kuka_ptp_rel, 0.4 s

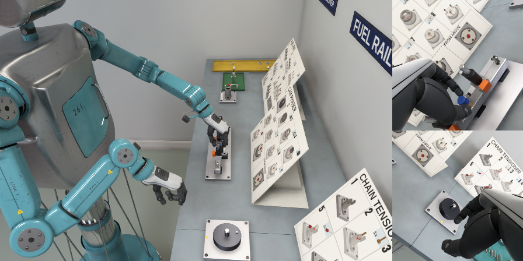R joints 12 25 -30 127 6 -91 38, 400 -171 1022, 0 0 -100, 100 0 0, 22, tips 15 21 124, 15 73 125, 6 43 74. L joints 38 38 -55 88 35 -51 28, 515 207 937, -1 0 -100, -96 29 1, 9, tips 15 -29 124, 17 -64 125, 6 -44 64. Torso joints 472. Base. Camera 579 -750 1704, -13 80 -58, 99 12 -6

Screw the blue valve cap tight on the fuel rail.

R: PTP_REL {A1 0.04, A2 -0.04, A3 -0.03, A4 -0.05, A5 -0.02, A6 -0.02, A7 -0.01}
R: GRIP(21.7)
L: PTP_REL {A1 -3.66, A2 -15.86, A3 7.74, A4 -3.10, A5 -29.15, A6 -30.35, A7 41.03}
L: GRIP(10.0)
L: SET_thumb({thumb_x -0.1, thumb_y 1.3, thumb_z 0.8})
L: SET_index({index_x -0.9, index_y -0.2, index_z 0.2})
L: SET_middle({middle_x 0.0, middle_y 1.1, middle_z 7.6})
